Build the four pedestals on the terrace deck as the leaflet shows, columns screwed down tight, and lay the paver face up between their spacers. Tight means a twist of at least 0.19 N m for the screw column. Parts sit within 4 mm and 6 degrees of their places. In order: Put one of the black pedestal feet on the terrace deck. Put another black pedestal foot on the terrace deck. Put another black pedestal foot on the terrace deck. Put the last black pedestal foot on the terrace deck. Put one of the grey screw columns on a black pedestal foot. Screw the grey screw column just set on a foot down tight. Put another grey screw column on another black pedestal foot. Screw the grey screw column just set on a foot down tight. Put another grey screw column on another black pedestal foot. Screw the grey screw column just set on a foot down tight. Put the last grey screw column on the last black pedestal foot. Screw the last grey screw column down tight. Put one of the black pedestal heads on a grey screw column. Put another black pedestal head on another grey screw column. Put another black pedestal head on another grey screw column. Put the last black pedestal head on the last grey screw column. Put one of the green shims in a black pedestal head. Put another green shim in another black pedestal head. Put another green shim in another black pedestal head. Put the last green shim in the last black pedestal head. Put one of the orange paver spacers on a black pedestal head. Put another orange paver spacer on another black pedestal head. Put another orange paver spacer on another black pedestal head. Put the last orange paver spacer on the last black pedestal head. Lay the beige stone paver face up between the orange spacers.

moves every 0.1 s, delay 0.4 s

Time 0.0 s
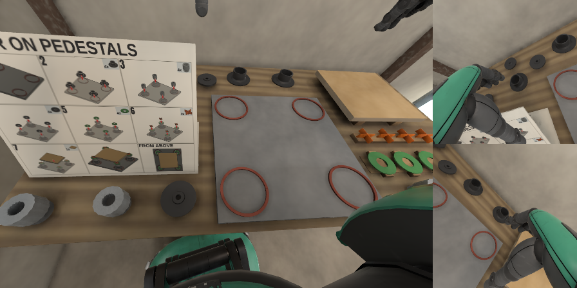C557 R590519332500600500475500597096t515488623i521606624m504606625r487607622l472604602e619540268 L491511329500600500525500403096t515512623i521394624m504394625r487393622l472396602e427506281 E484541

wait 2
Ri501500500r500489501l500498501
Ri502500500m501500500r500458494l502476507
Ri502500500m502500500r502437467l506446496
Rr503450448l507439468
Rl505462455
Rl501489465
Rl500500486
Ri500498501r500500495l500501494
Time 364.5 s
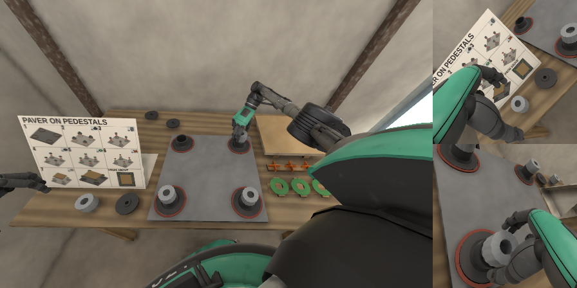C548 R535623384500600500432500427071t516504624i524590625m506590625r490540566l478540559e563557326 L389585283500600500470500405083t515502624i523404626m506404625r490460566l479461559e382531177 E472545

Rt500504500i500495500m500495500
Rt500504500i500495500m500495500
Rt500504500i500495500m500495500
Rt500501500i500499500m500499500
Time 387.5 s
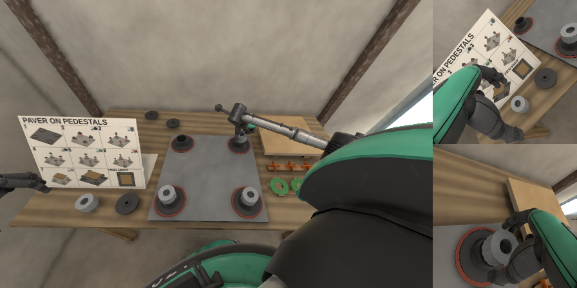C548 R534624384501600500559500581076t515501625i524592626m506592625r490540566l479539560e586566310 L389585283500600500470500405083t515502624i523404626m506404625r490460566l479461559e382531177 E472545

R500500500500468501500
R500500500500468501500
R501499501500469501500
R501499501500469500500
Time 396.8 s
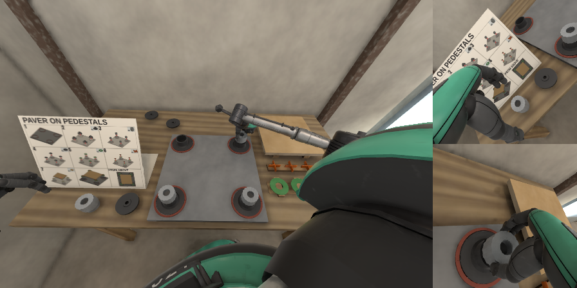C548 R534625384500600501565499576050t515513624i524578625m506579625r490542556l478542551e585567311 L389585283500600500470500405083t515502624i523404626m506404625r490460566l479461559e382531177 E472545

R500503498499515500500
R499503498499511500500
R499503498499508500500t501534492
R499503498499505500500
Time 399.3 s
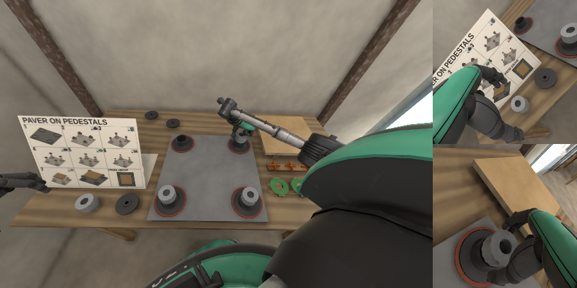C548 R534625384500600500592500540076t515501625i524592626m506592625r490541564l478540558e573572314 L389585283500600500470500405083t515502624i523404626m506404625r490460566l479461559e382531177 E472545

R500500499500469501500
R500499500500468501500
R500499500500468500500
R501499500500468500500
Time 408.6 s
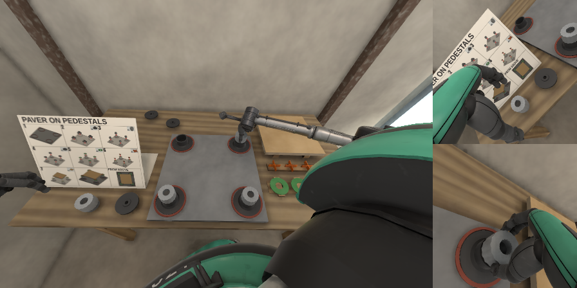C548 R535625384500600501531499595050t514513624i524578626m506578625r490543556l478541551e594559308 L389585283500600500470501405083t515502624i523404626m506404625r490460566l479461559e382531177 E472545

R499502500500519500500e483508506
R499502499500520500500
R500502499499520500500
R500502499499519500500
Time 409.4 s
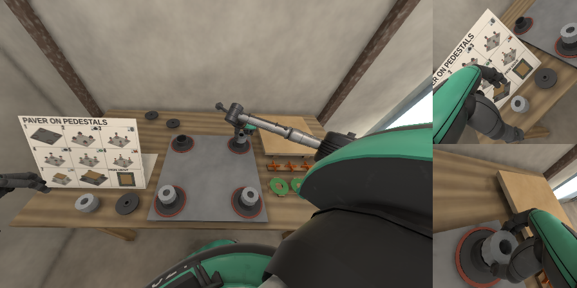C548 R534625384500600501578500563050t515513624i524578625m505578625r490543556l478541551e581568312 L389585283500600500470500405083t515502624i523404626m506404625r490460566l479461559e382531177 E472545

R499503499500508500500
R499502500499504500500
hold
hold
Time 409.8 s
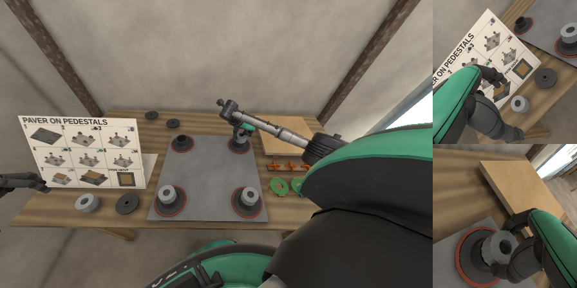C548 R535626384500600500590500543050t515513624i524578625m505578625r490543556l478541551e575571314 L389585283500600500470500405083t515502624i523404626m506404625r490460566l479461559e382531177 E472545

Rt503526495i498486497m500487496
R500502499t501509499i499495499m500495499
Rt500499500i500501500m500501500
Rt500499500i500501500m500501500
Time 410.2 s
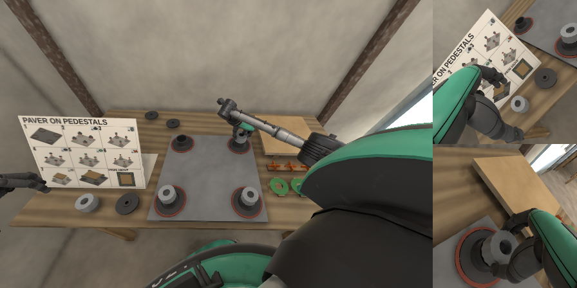C548 R534626384500600500592500538050t515513624i524578625m505578625r490543556l478541551e572572315 L389585283500600500470501405083t515502624i523404626m506404625r490460566l479461559e382531177 E472545

Rt500499500i500502500m500502500
Rt500498500i500502500m500502500
Rt500495500i500505500m500505500r500499501l500499501
Rt500491500i500510500m500510500r500499502l501498503
Rt500491500i500510500m501511500r500498506l500498505
Rt500495500r500499504
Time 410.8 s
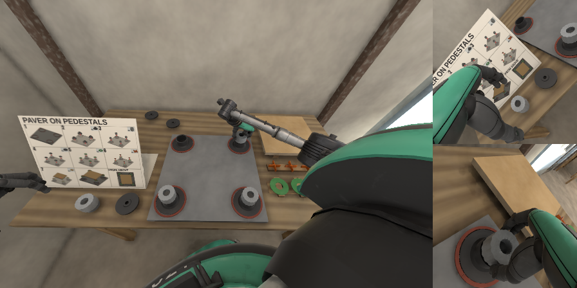C548 R535626384500600500592500538055t515511624i524581625m505580625r490543556l478541551e572572315 L389585283500600500470500405083t515502624i523404626m506404625r490460566l479461559e382531177 E472545

Rr500497504l500500502
Rr500498503l500501503
Rr500499503
Rl501500502
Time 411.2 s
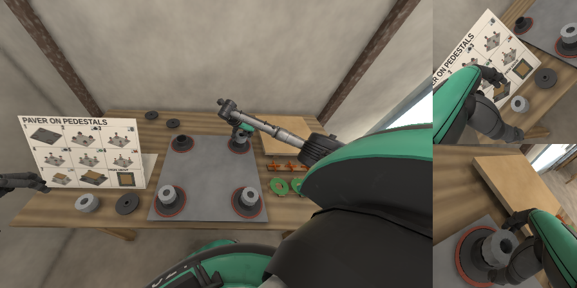C548 R534626384500600500592500538074t515502624i524591625m506591625r490541560l478539555e572572315 L389585283500600500470500405083t515502624i523404626m506404625r490460566l479461559e382531177 E472545

R500499500r500501501l501500501
Rr500501501
R500498500r500501501l500499501
R500498500r500501501
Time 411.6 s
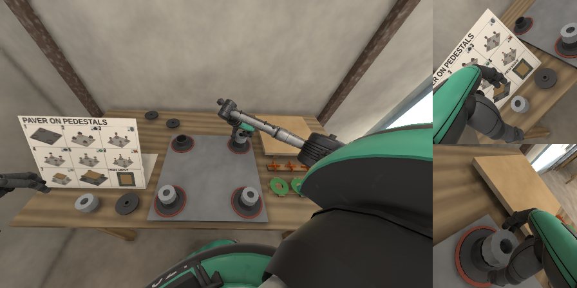C548 R534626384500600500592500538076t515501624i524592625m506593625r490539564l478540558e572572315 L389585283500600500470500405083t515502624i523404626m506404625r490460566l479461559e382531177 E472545

R500498500r500500501
hold
hold
hold
R500500500500496500500
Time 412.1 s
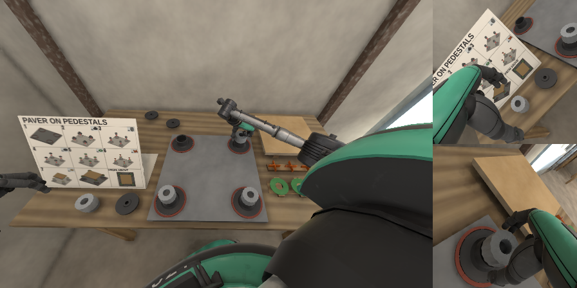C548 R534625384500600500592500538076t515501624i524592625m506593625r490540566l478539559e572572315 L389585283500600500470500405083t515502624i523404626m506404625r490460566l479461559e382531177 E472545

R500500500500491500500
R500500500500485500500
R501500499500479500500
R501500499500473500500e527487494
R500500500500470500500
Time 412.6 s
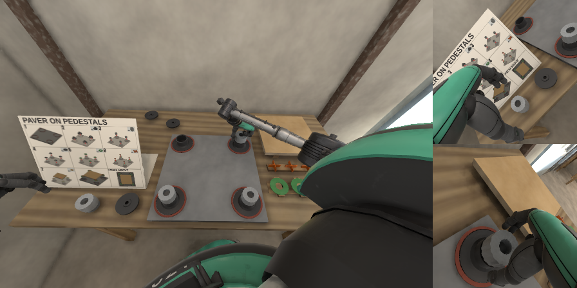C548 R534625384500600500592500540076t515501624i524592625m506593625r490540566l478539559e573572314 L389585283500600500470500405083t515502624i523404626m506404625r490460566l479461559e382531177 E472545

R500500500500469501500
R500500500500468501500
R501499500500468500500
R500499500500468500500
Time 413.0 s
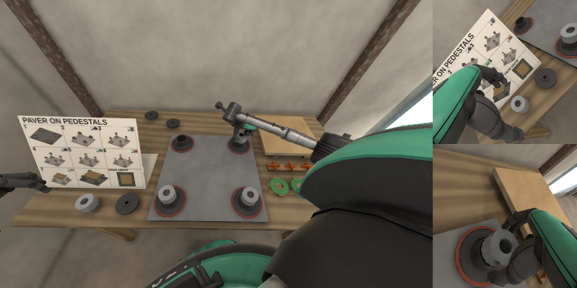C548 R534625384501600500576500565076t515501624i524592625m506593625r490540566l478539559e581569312 L389585283500600500470500405083t515502624i523404626m506404625r490460566l479461559e382531177 E472545

R500499500500468501500
R500500500500468501500
R500500500500468501500
R501500500500468501500
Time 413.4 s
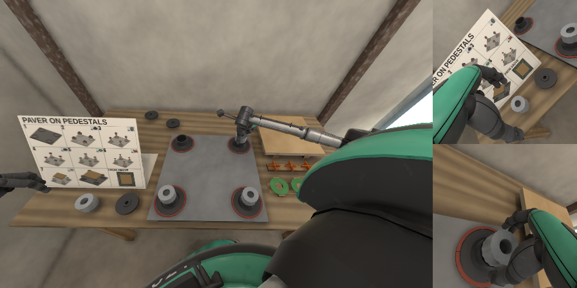C548 R534625384501600500538500593076t515501624i524592625m506593625r490540566l478539559e592561309 L389585283500600500470501405083t515502624i523404626m506404625r490460566l479461559e382531177 E472545

R501499500500469501500
R501499501500469501500
R500499501500468501500
R501499501500468500500
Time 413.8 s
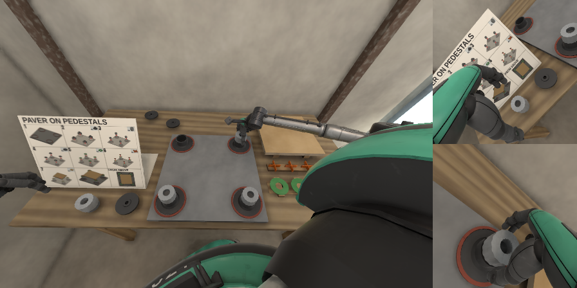C548 R534625383501600500491500600076t515501624i524592625m506593625r490540566l478539559e599553306 L389585283500600500470501405083t515502624i523404626m506404625r490460566l479461559e382531177 E472545

R501499502500468500500
R500500501500468501500
R500500501500468501500
R500500500500468501500
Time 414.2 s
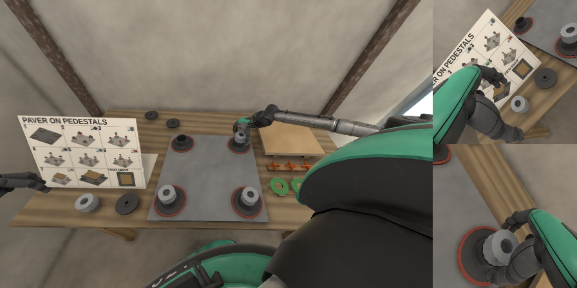C548 R534626383500600500447500585076t515501624i524592625m506593625r490540566l478539559e602548305 L389585283500600500470500405083t515502624i523404626m506404625r490460566l479461559e382531177 E472545

R499500500500468501500
R499500500500468500500
R500500500500467500500
R500499500500468500500e473508518
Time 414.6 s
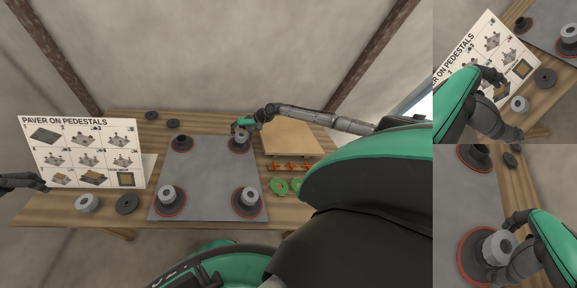C548 R535625384500600500414500551076t515501624i524592625m506593625r490540566l478539559e599551307 L389585283500600500470500405083t515502624i523404626m506404625r490460566l479461559e382531177 E472545

R500500500500468499500
R500499500500468499500
R500500499500468500500
R500500500500469499500
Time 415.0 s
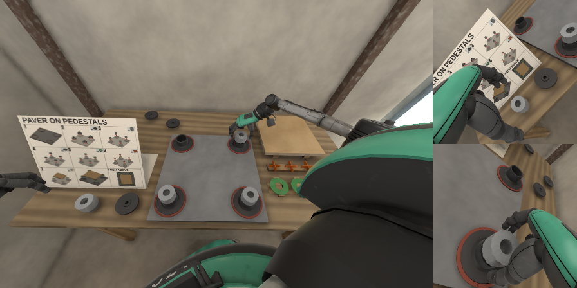C548 R534625384499600500400499506076t515501624i524592625m506593625r490540566l478539559e591558312 L389585283500600500470500405083t515502624i523404626m506404625r490460566l479461559e382531177 E472545

R500500500500471499500
R500500500500475499500
R501500500500482499500
R501500500500488499500
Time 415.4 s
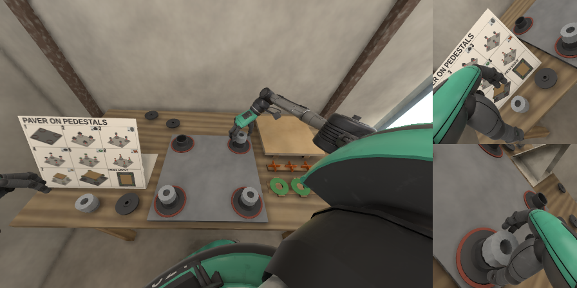C548 R534626384499600500408499460076t515501624i524592625m506593625r490540566l478539559e578559320 L389586283500600500470500405083t515502624i523404626m506404625r490460566l479461559e382531177 E472545

R501500500500494499500
hold
hold
hold
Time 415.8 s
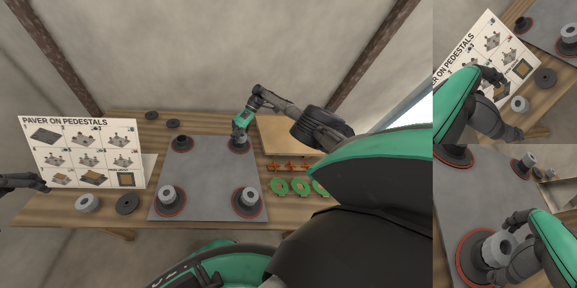C548 R534625383499600500428499430076t515501624i524592625m506593625r490540566l478539559e564558326 L389586283500600500470500405083t515502624i523404626m506404625r490460566l479461559e382531177 E472545

Rt500506500i500495500m500495500
hold
Ri500495500m500495500
Rt500505500i500495500m500495500
Rt500505500i500495500m500495500
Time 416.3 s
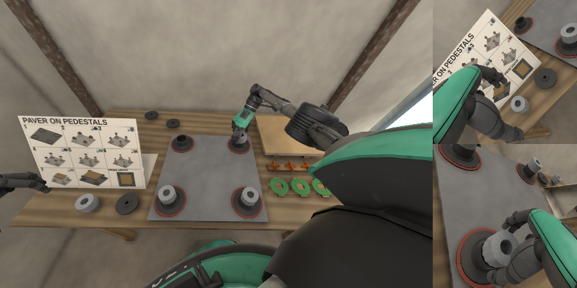C548 R534626384500600499432499426076t515501624i524592625m506593625r490540566l478539559e562557327 L389586283500600500470500405083t515502624i523404626m506404625r490460566l479461559e382531177 E472545

Rt500505500i500495500m500495500
Rt500505500i500495500m500495500
Rt500504500i500495500m500495500
Rt500499500i500495500m500495500
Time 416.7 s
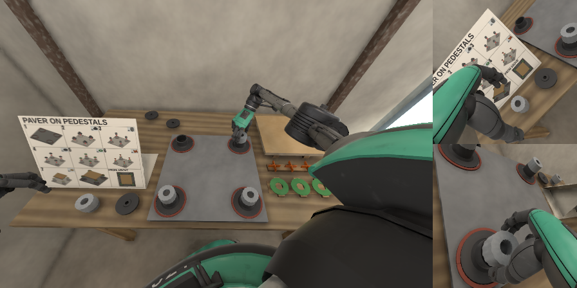C548 R534626384500600499432499427064t515507624i524586625m506587625r490540566l478539559e562557327 L389586283500600500470500405083t515502624i523404626m506404625r490460566l479461559e382531177 E472545

Rt500506500i500497500m500497500
Rt501519498i499492499m500493498r500501498l501501498
Rt503533494i499487498m500488497r500500497
Rt503535492i498485497m499486496r500500497l501500497
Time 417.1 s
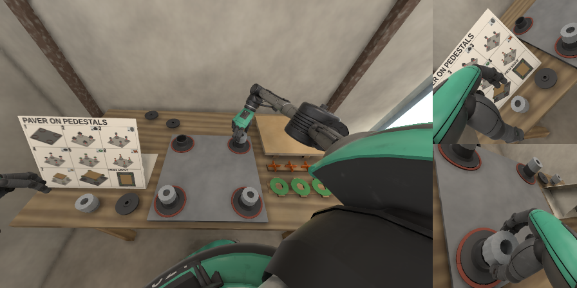C548 R534626384500600499432499427054t515511624i524580625m506580625r490540566l478539559e562557327 L389586283500600500470500405083t515502624i523404626m506404625r490460566l479461559e382531177 E472545

Rt503535491i498483497m499483495r500500497l500500498
Ri498482497r500500497l500500498
Rr500500497l500500498
Rr500500497l501501498
R500500500500501500500
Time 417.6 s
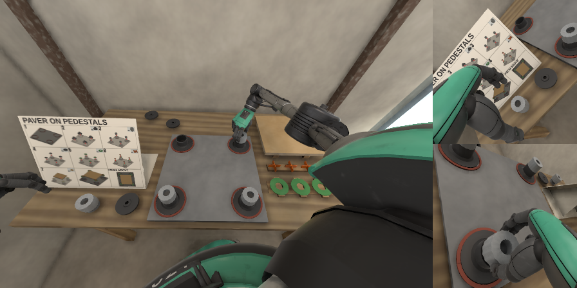C548 R535626384500600499432499427050t515514624i524579625m506579625r490540563l479539557e562557327 L389586283500600500470500405083t515502624i523404626m506404625r490460566l479461559e382531177 E472545

R500501500500504500500r500501497l500501498
R500501500500508500500
R500502500500512500500
R500502500500515500500r499501499l500501498
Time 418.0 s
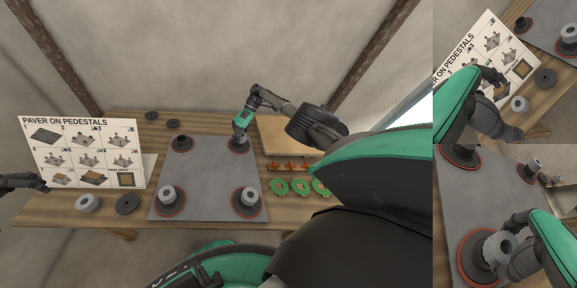C548 R535626384500600499432500427050t515514624i524579625m505579625r490540560l479540554e562557327 L389586283500600500470500405083t515502624i523404626m506404625r490460566l479461559e382531177 E472545

R500503500500517500500
R500503500500519500500
R500502500500519500500r500501499e527501489
R500502500500519500500
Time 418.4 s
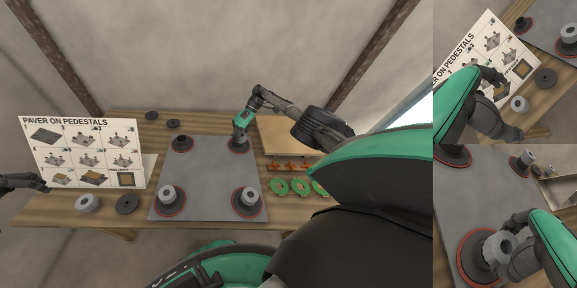C548 R534626384500600499423500436050t515514624i524579625m505579625r490541557l479541552e565558325 L389586283500600500470501405083t515502624i523404626m506404625r490460566l479461559e382531177 E472545

R501503500500520500500
R501502500501520500500
R501502500500520500500
R501503500500519501500
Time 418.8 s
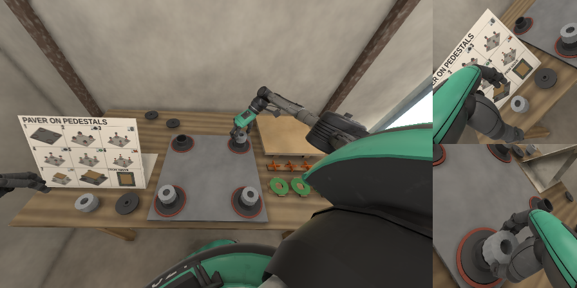C548 R534625384500600500409500459050t515514624i524579625m505579625r490542556l478542551e575559321 L389585283500600500470501405083t515502624i523404626m506404625r490460566l479461559e382531177 E472545

R501503500500519500500
R501503500500520500500
R501503500500520500500
R501503500500519500500
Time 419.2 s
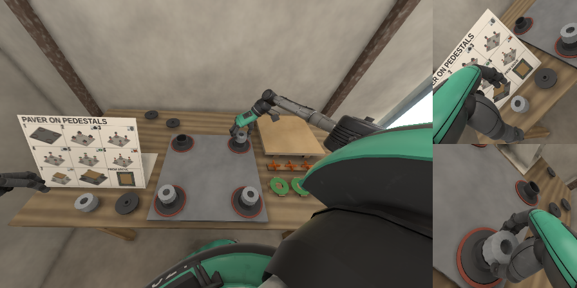C548 R534625384500600500401500487050t515514624i524579625m505579625r490542556l478542551e585559316 L389585283500600501470501405083t515502624i523404626m506404625r490460566l479461559e382531177 E472545

R501503500500519500500
R501503500500519500500
R501503500500520500500
R501503500500520500500
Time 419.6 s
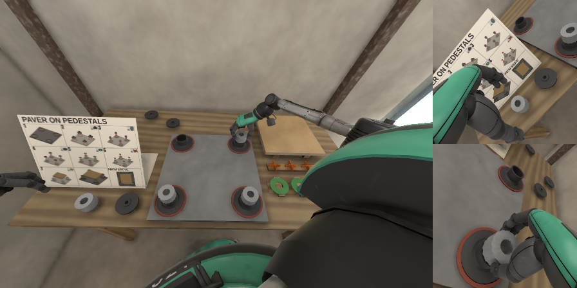C548 R534625384500600500401500515050t515514624i524579625m505579625r490542556l478542551e592556311 L389585283500600500470501405083t515502624i523404626m506404625r490460566l479461559e382531177 E472545

R501503500500519500500
R501503500500519499500
R502503500500519499500
R502503500500519500500
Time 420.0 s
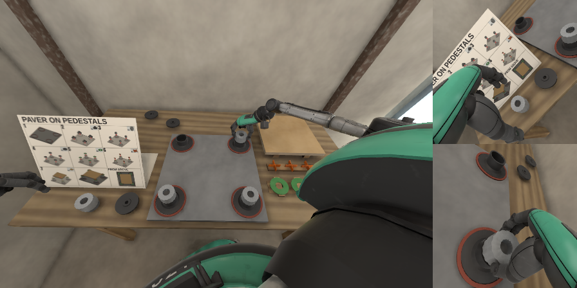C548 R534625384499600500409499542050t515514624i524579625m505579625r490542556l478542551e597553308 L389585283500600500470501405083t515502624i523404626m506404625r490460566l479461559e382531177 E472545

R502503500500520500500
R501503500500520500500
R501503500500520499500
R501503500500519499500
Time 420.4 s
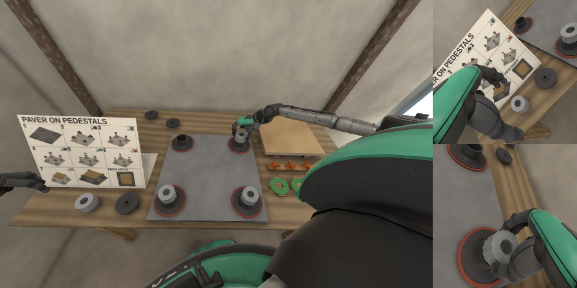C548 R534625384500600500424500565050t515514624i524579625m505579625r490542556l478542551e601549306 L389585283500600500470501405083t515502624i523404626m506404625r490460566l479461559e383531177 E472545

R501502500500519500500
R502502500500520500500
R501503500499520499500
R501503500499520499500t502534491m501484496r500501500
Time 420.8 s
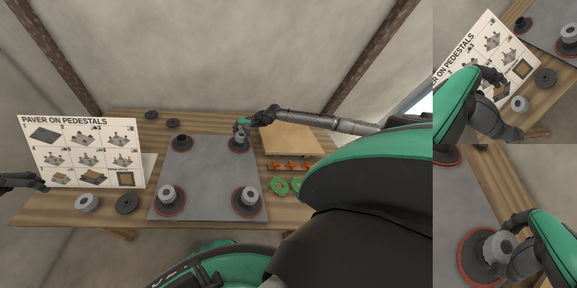C548 R534625384500600501446499584050t515514624i524579625m505579625r490542556l478542551e602548305 L389585283500600500470501405083t515502624i523404626m506404625r490460566l479461559e382531177 E472545

R501503499500520500500e495506503
R501503499500519500500
R501502499500519499500
R501502499499520499500
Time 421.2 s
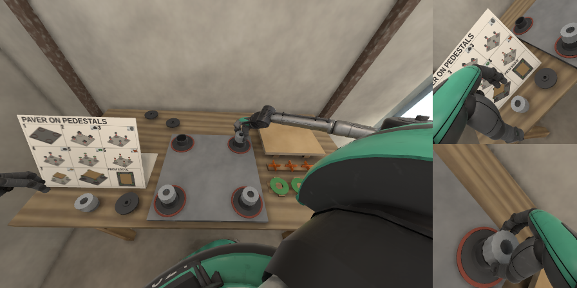C548 R534625384500600500472500596050t515514624i524579625m505579625r490542556l478542551e601550305 L389585283500600500470501405083t515502624i523404626m506404625r490460566l479461559e382531177 E472545

R501503500499520499500
R501503500499519499500t504533492m500483496
R501503499500519499500
R501503499500520500500t505533492
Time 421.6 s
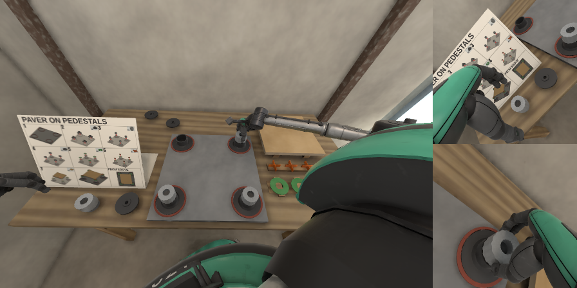C548 R534625384499600501499499600050t513515624i525579625m506579625r490543556l478542551e599553306 L389585283500600500470500405083t515502624i523404626m506404625r490460566l479461559e382531177 E472545

R501503499499520500500i497481496
R500503499499520499500
R500503499499520499500
R500503499499519500500
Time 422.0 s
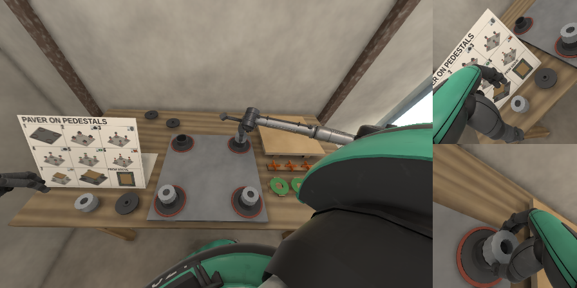C548 R534626384500600501527499596050t514514624i525579625m506579625r490543556l478542551e595558308 L389585283500600500470501405083t515502624i523404626m506404625r490460566l479461559e383531177 E472545

R500503499499519500500
R501503499499520499500
R501503499499520499500
R500503499499519500500e482506506
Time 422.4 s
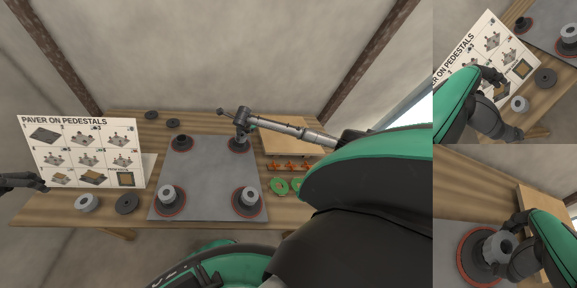C548 R534626384500600501554500584050t515514624i524579625m506579625r490543556l478542551e589564310 L389585283500600500470500405083t515502624i523404626m506404625r490460566l479461559e382531177 E472545

R500503499500519500500
R500503498500519499500
R500503499499517499500
R500503499499513500500
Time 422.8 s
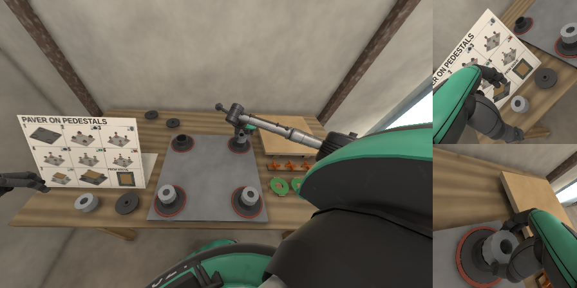C548 R534626384500600500575500566050t515514624i524579625m506579625r490543556l478542551e582568312 L389585283500600500470501405083t515502624i523404626m506404625r490460566l479461559e383531177 E472545

R500503499499510500500
R500503499499506500500
R500503499499503500500
hold
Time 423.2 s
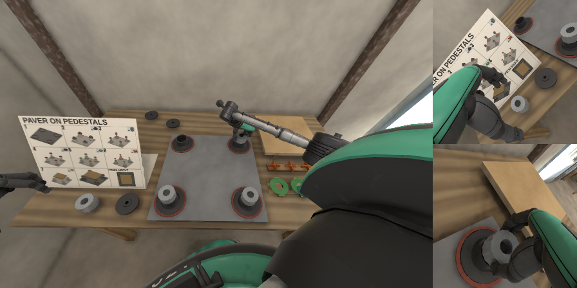C548 R534626384500600501589500545050t515514624i524579625m506579625r490543556l478542551e575571314 L389586283500600500470500405083t515502624i523404626m506404625r490460566l479461559e382531177 E472545

hold
Rt501518498i498490499m500492499
R500502499t501500500i500499500m500499500
Rt500499500i500501500m500501500
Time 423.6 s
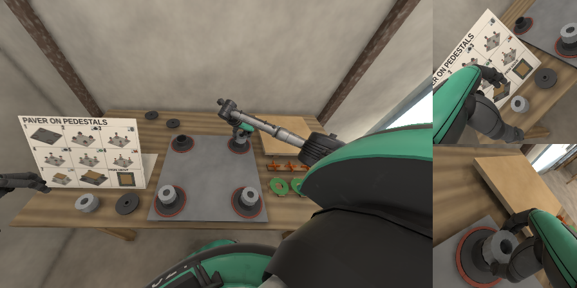C548 R534626384500600500592500538050t516514624i524579625m506579625r490543556l478542551e572572315 L389585283500600500470501405083t515502624i523404626m506404625r490460566l479461559e382531177 E472545

Rt500499500i500502500m500502500
Rt500499500i500502500m500502500
Rt500498500i500502500m500502500
Rt500493500i500508500m500508500r500498503l500499503
Rt500489500i499512500m500512500r500497504
Ri499509500m500509500r500498506l501498506
Rt499496500i499503500m500504500r500500504l500499504
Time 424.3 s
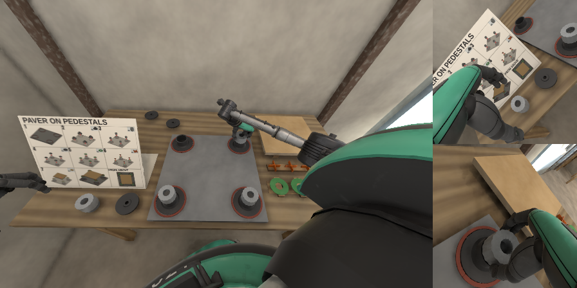C548 R534627384500600500592500538055t516511624i524582625m506581625r490543556l478542551e572572315 L389585283500600500470500405083t515502624i523404626m506404625r490460566l479461559e382531177 E472545

Rr500500503l500500503
Rr500500502l500500502
Rr500500502
Rr500500502
